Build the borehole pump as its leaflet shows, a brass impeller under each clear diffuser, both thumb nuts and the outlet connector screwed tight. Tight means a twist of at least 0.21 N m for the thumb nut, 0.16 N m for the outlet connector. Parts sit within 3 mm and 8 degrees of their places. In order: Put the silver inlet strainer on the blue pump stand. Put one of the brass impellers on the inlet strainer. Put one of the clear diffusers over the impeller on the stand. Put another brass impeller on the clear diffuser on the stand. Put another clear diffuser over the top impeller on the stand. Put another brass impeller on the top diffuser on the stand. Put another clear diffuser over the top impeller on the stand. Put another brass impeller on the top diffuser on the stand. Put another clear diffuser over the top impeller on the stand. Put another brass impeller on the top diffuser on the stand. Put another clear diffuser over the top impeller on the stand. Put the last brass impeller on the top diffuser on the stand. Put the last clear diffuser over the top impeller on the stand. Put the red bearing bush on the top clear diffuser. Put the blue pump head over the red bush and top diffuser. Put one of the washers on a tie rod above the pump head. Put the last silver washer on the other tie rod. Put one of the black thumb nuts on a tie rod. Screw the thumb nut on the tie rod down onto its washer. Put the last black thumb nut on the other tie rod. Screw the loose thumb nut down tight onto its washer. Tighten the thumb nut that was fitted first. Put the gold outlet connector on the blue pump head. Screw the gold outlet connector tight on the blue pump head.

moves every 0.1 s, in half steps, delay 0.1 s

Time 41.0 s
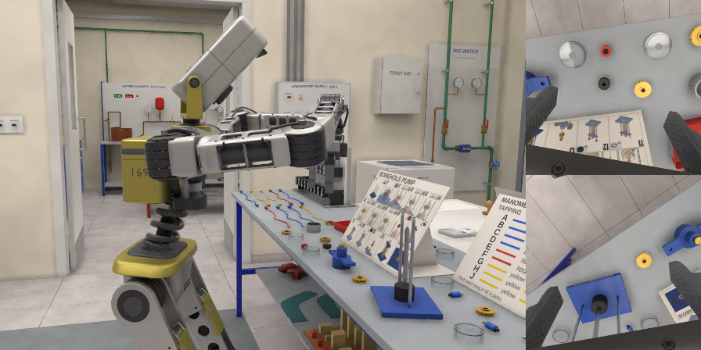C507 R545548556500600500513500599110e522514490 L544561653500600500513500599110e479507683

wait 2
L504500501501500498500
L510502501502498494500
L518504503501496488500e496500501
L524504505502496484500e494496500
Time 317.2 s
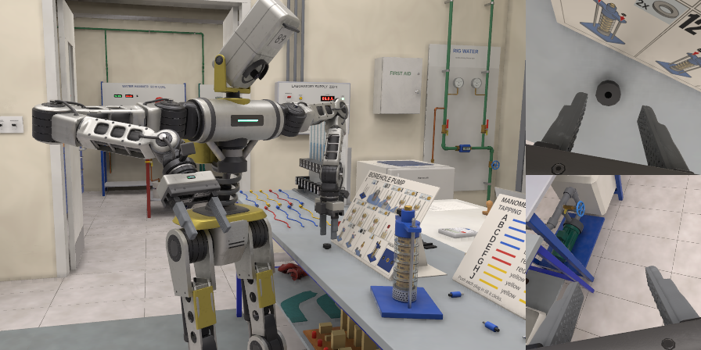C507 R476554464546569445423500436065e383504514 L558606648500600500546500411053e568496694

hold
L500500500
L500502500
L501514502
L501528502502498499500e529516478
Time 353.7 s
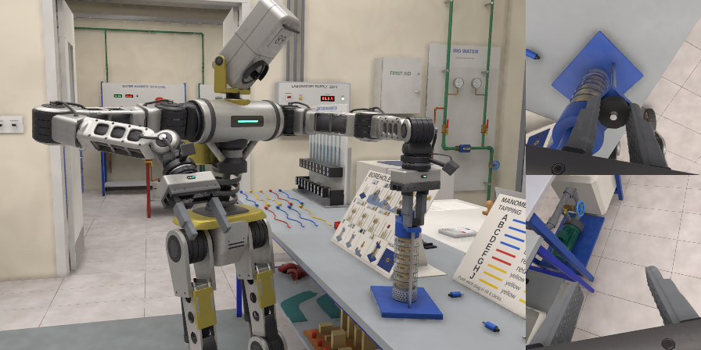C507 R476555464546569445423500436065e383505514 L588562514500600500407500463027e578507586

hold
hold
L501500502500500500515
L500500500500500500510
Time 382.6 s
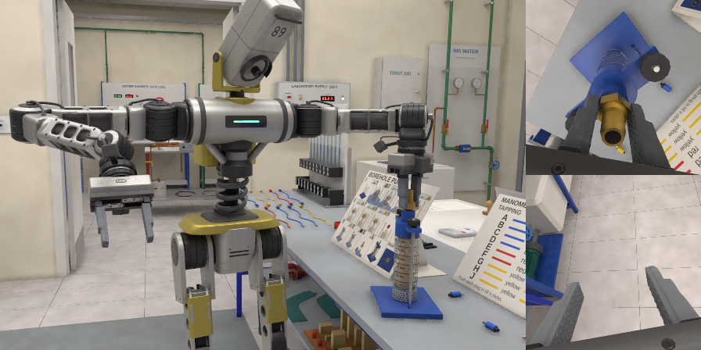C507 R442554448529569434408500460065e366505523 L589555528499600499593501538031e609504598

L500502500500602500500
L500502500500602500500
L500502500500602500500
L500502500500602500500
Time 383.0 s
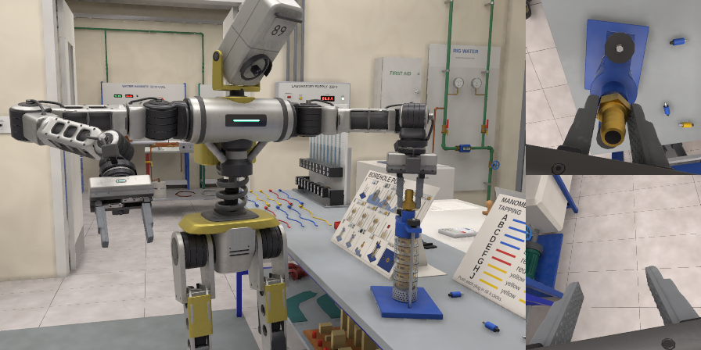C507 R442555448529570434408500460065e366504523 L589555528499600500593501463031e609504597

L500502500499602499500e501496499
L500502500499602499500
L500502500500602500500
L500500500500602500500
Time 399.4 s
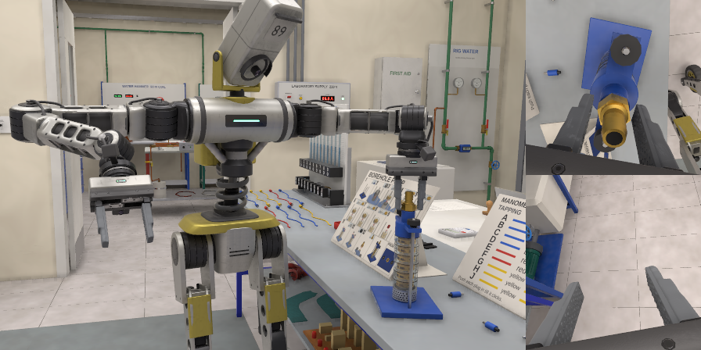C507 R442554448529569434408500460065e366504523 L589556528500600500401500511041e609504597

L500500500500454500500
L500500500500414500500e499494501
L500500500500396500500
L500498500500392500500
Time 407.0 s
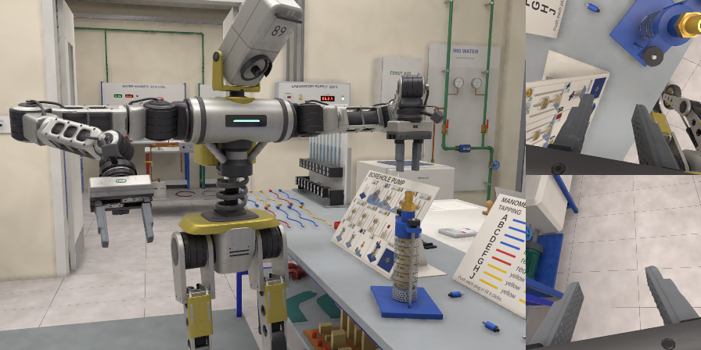C507 R442554448529569434408500460065e366504523 L597536558500600500408500461041e604502627

L500500500
hold
hold
hold
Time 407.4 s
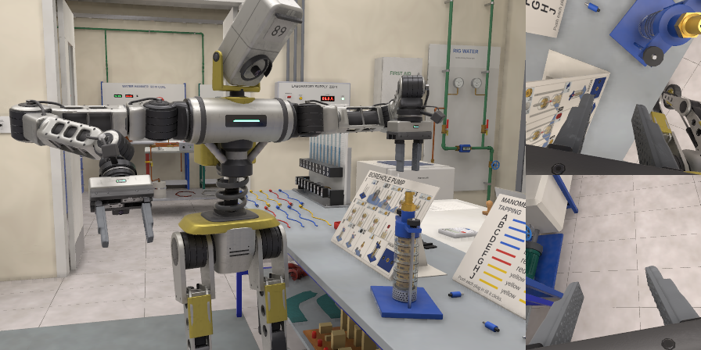C507 R442554448529569434408500460065e366504523 L597536558500600500408500461041e604502627

hold
hold
hold
hold
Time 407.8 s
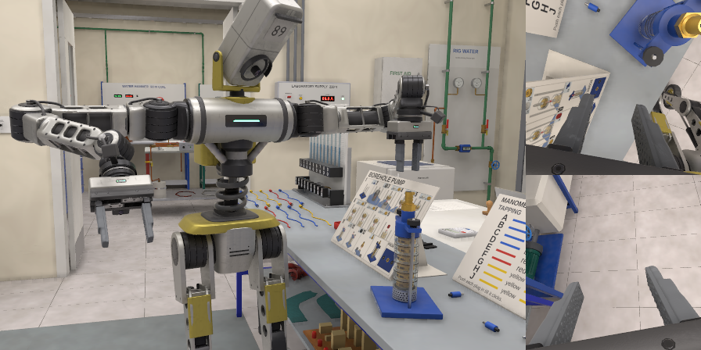C507 R442554448529569434408500460065e366504523 L597536558500600500408500461041e604502627

done
